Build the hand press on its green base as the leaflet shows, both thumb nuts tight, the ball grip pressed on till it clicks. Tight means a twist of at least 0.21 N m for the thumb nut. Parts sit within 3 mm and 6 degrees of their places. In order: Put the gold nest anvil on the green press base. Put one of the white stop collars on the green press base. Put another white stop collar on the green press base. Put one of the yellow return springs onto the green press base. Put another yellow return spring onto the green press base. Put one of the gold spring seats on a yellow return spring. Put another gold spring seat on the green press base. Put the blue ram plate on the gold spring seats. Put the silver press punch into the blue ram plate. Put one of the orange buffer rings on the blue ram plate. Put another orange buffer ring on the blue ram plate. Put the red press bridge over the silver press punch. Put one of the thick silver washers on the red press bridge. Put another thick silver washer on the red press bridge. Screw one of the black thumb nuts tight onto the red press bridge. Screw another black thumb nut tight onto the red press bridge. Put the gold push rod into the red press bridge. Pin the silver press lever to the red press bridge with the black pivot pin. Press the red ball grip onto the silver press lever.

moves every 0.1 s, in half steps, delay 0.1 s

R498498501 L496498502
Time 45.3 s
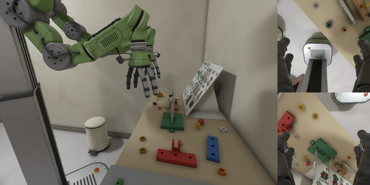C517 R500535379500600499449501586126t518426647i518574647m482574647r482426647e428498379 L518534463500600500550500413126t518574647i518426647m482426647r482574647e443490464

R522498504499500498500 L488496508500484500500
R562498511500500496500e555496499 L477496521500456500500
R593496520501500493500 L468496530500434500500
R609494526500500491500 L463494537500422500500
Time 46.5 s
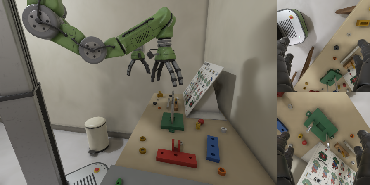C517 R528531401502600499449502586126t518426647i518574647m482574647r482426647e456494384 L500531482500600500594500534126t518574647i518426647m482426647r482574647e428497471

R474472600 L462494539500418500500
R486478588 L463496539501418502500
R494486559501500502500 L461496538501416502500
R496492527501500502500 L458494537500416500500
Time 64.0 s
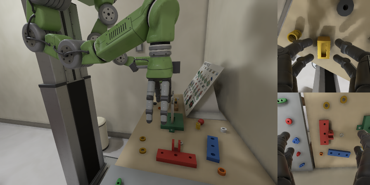C517 R514540342499600499531501595126t518426647i518574647m482574647r482426647e446497372 L541579500499600500529500404041t518528647i518472646m482472647r482529646e469504478

Lt500492500i500511500m500511500r500489500
Lt500494500i500505500m500505500r500495500
Lt500498499i500501499m500502499r500499499
Lt500492497i500510497m500511496r500491497
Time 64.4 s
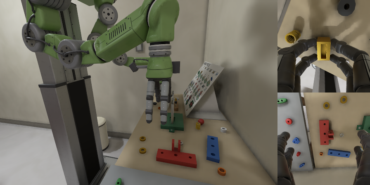C517 R514540342499600499531501595126t518426647i518574647m482574647r482426647e446497372 L541580500499600500529500404023t518519648i518480647m482480647r482520647e469505478

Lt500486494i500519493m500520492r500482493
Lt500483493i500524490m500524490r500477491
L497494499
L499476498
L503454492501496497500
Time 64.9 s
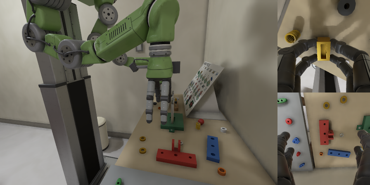C517 R514540342499600499531501595126t518426647i518574647m482574647r482426647e446497372 L541579500499600499529500404020t518517647i518481646m482482646r482518646e469505478

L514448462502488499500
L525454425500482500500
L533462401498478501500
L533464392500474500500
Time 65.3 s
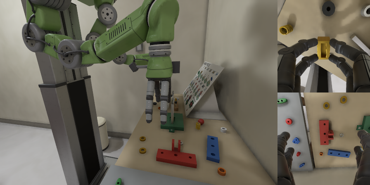C517 R514540342499600499531501595126t518426647i518574647m482574647r482426647e446497372 L545570490500600500537500407020t518517647i518481646m482482646r482518646e468503476

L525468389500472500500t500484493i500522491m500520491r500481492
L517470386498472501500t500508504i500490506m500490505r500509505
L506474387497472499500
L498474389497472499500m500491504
